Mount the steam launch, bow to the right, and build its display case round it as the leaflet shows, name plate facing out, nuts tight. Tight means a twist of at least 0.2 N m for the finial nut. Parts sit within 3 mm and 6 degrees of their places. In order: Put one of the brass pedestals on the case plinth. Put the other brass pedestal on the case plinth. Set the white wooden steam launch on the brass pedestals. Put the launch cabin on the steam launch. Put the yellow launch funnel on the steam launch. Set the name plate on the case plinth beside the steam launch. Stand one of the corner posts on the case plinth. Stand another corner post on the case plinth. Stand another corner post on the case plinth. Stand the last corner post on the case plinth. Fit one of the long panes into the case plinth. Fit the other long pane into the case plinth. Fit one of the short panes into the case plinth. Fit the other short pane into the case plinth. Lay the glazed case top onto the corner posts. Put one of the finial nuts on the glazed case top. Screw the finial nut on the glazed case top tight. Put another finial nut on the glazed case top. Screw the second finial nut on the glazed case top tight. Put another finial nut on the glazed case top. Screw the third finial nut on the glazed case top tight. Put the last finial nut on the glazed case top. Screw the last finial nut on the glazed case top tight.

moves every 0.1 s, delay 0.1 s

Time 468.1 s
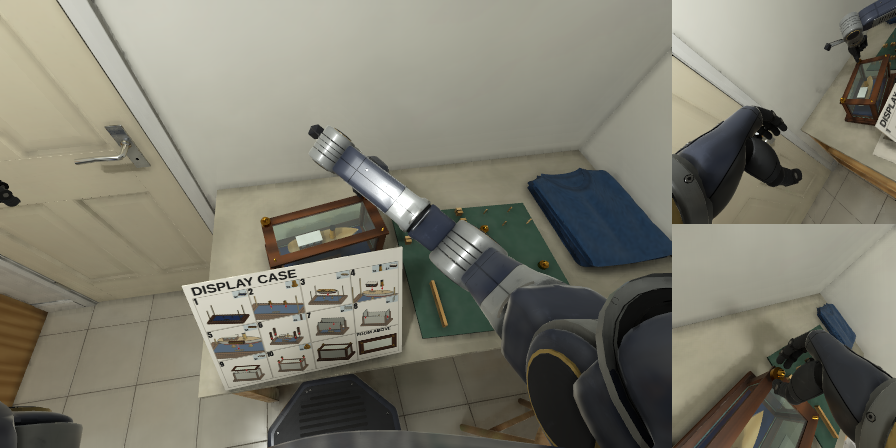C556 R518648375500600500580499559024t514528624i524566625m507566625r490541565l478540558e554610307 L385580302508598519465521409066t515494625i521413625m504413625r488412622l473411609e381590217 E491556

R502499498500456500500r500499501l501499501e536512481
R502499497500449500500
R501500497500448500500
R501500498500448500500e535501481
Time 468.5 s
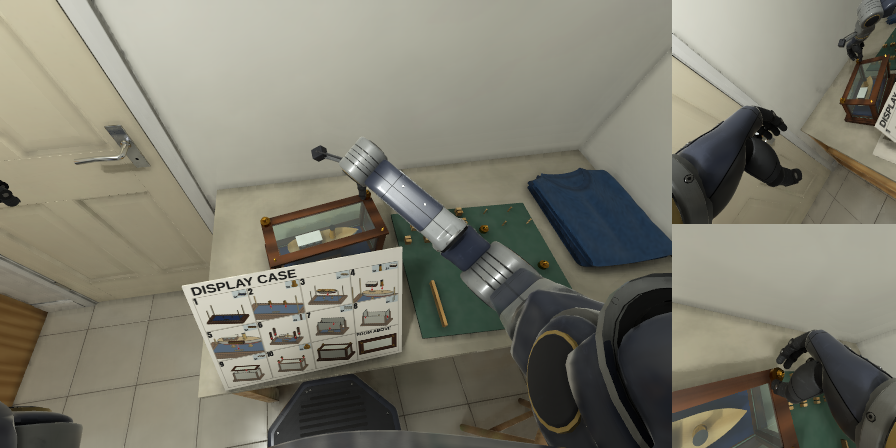C556 R518648375500600500527500596025t515527625i524566625m507566625r490540566l479539559e567614299 L385580302508598520465521409066t515494625i521413625m504413625r488412622l473411609e381590218 E491556

R501499499500449500500
R502499499500451501500
R502499499500452501500
R503499499500453501500
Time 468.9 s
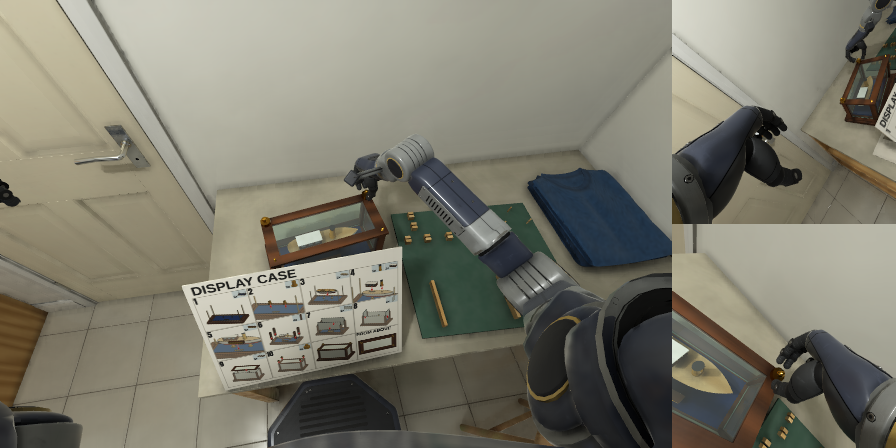C556 R518649374501600500452501588025t515527625i524566625m507566625r490540566l479539559e580613294 L385580302508598519465521409066t515494625i521413625m504413625r488412622l473411609e381590218 E491556

R503500499500453501500t500504500i500499501m500497500
R502501500500453501500t500506500i500497501m500495500
R501501500500454501500t500506500i500495500m500495500
R501502500500467501500t500502500m500498500e489482523
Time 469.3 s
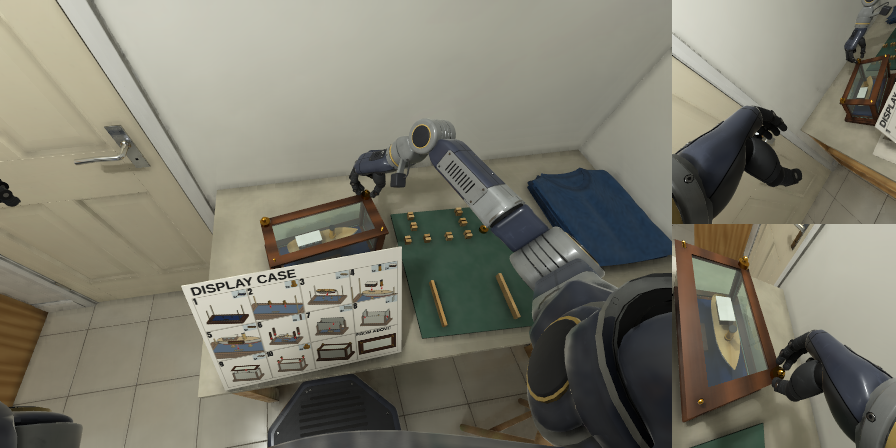C556 R519649374501600500406501535018t515531625i524565626m507563625r490540566l479539559e584605300 L385580302508598520465521409066t515494625i521413625m504413625r488412622l473411609e381590218 E491556

R500506499500488501500t500506498i500496499m500497499
R501507498500512500500t500509497i499495498m499496498r500500498l500500498
R502505498500533499500t500508498i499497499r500500497
R501505499499543500500m500496499l500500497
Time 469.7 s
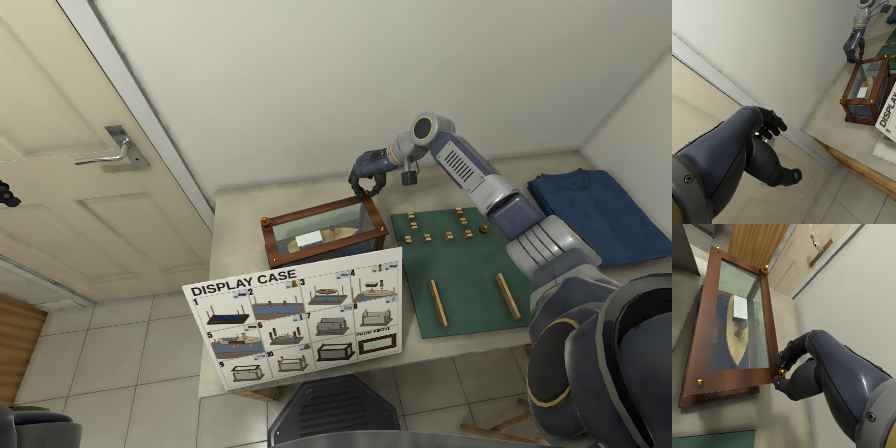C556 R519650375501600501405500530011t515534624i523559624m506562625r490540565l479539558e582602304 L385580302508598520465521409066t515494625i521413625m504413625r488412622l473411609e381591218 E491556

R500505499499546501500r500501498l500501498
R499505499500546500500
R499505499500546500500r499501498
R499505499500547500500e481516494
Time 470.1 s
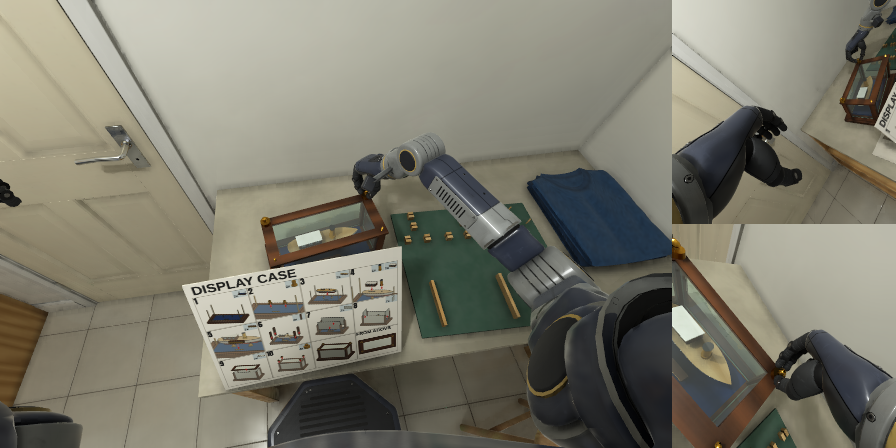C556 R518650375501600500445500584011t514534624i523559624m507562625r490541562l479540556e584610295 L385580303508598520465521409066t515494625i521413625m504413625r488412622l473411609e381590218 E491556

R499505500500549500500e475513502
R500505500500551501500e469508509
R500505500500552501500e465502516
R500505500500552500500e461496522
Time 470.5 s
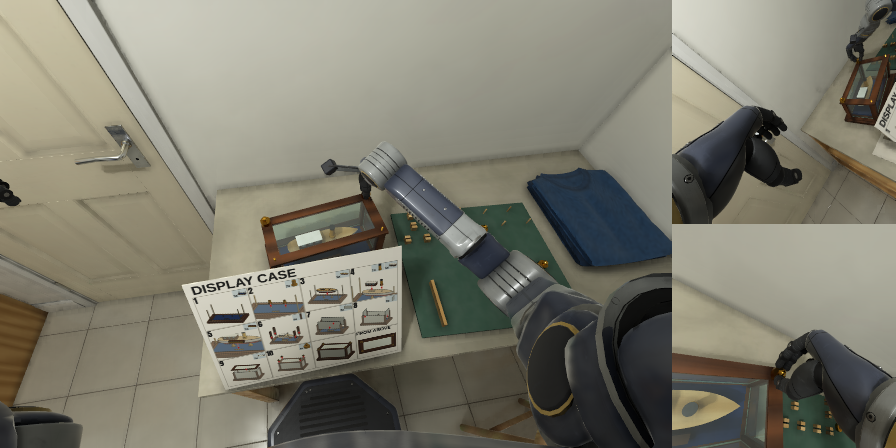C556 R518650375500600500516500599011t514534624i523559624m507562625r490541561l478540556e573615296 L385580303508598520465521409066t515494625i521413625m504413625r488412622l473411609e381590218 E491556

R500505500500552500500e458491524
R500504500500550500500t502505499m500497499e458487523
R500500500501532500500t501502500m500499500
R500495499t500499500i500501500m500501500
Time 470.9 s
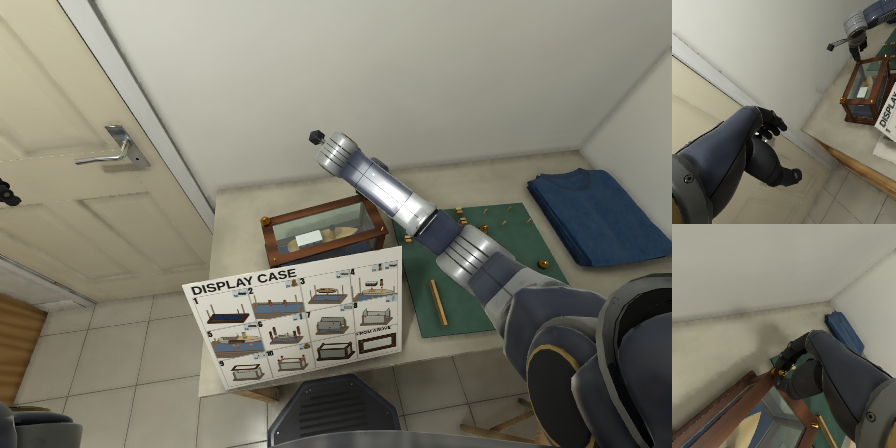C556 R518650376500600500574500567011t513534624i523559624m507562625r490541561l478540556e557611306 L385580303508598520465521409066t515494625i521413625m504413625r488412622l473411609e381590218 E491556

R501495499500501500500t500497500i500502500m500501500
Rt500496500i500504500m500503500
Rt501494500i500505500m500504500r500500502l500500501
Ri501505501r500499503l500500502
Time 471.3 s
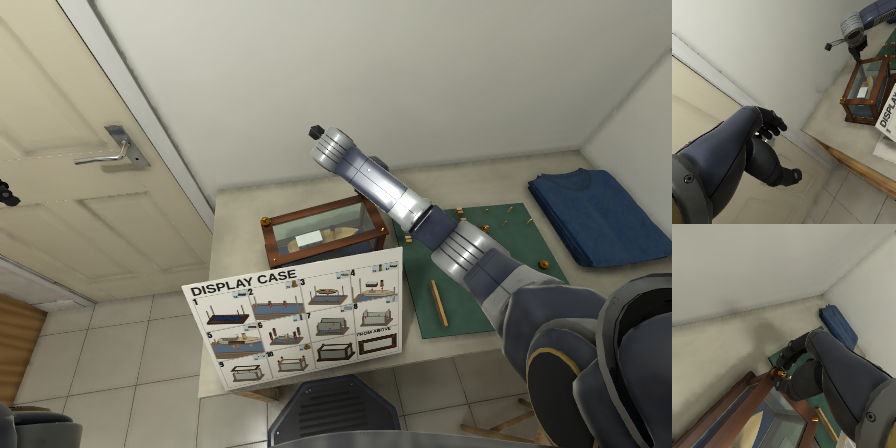C556 R518649375500600500580500560015t513532624i523561624m507564625r490541561l478540556e554610306 L385580302508598519465521409066t515494625i521413625m504413625r488412622l473411609e381590217 E491556

R501499499i501504501
Rt501498500r500500502
R501499499500490500500r500500502l501500501
R501499499500470500500
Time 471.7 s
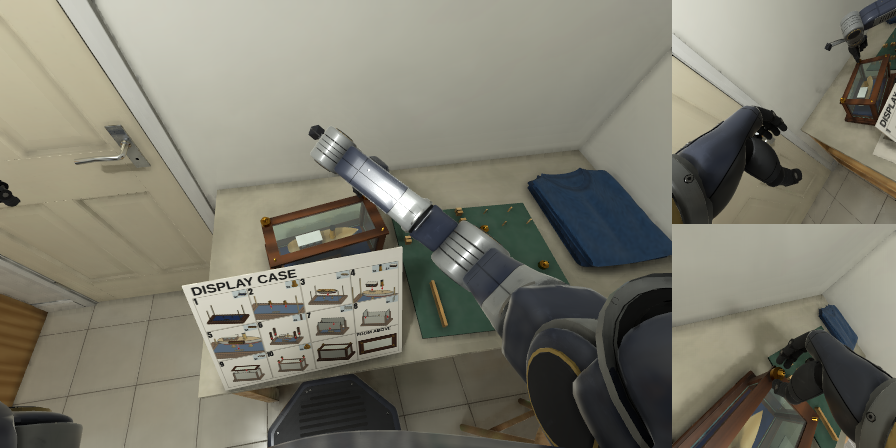C556 R518648375500600500579500562024t515527624i524566625m507567625r490540564l478540558e555610307 L385580302508598519465521409066t515494625i521413625m504413625r488412622l473411609e381590217 E491556

R502499498500454500500e538512479
R502499497500449500500l500499501
R501500498500448501500e537506478
R501500498500448501500
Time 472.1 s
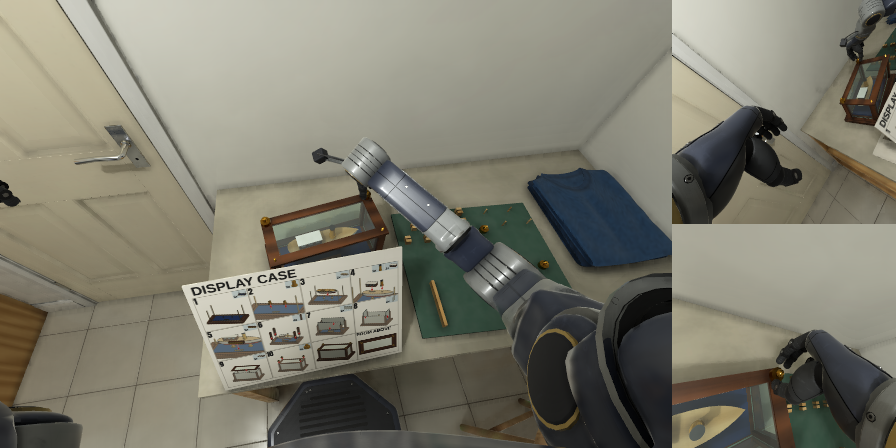C556 R518648375501600499522500598025t515527624i524566625m507567625r490540566l478539559e568614299 L385580302508598520465521409066t515494625i521413625m504413625r488412622l473411609e381590218 E491556

R501499499501449501500e531493489
R501499499501451501500
R503499499500453501500
R503499499500455501500
